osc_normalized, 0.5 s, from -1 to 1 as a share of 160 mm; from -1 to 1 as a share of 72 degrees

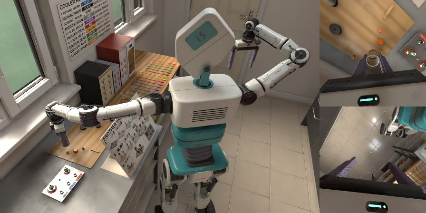R 330 -345 417, 0 0 -100, 0 100 0, 128. L 194 751 82, 0 0 -100, -97 -22 0, 41. Base. Camera -815 407 1156, 74 -16 -65, -19 -98 3

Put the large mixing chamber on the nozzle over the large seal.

[0.000, 0.000, 0.000, 0.000, 0.000, 0.000, -1.00, -0.599, 0.118, 0.073, -0.003, 0.002, 0.273, 0.52, 0.000, 0.000, 0.000]
